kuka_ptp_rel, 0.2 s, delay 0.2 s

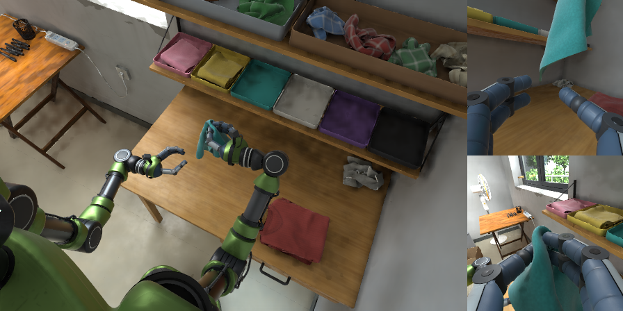R joints 1 21 106 92 -104 42, 591 -3 1230, 48 86 -16, 88 -48 0, 0, tips 0 -11 146, 12 6 147, -12 4 146. L joints 18 2 78 94 -105 -14, 551 136 992, 70 -70 14, -71 -71 1, 32, tips 0 25 145, 12 -24 146, -12 -24 146. Torso joints 687. Base. Camera 120 -305 2017, 45 22 -86, 46 -89 1

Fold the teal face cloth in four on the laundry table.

R: PTP_REL {A1 0.34, A2 0.90, A3 -1.17, A4 0.79, A5 -1.00, A6 -0.15}
L: PTP_REL {A1 -0.98, A2 2.31, A3 -4.61, A4 0.56, A5 -0.61, A6 -3.16}
L: GRIP(31.9)
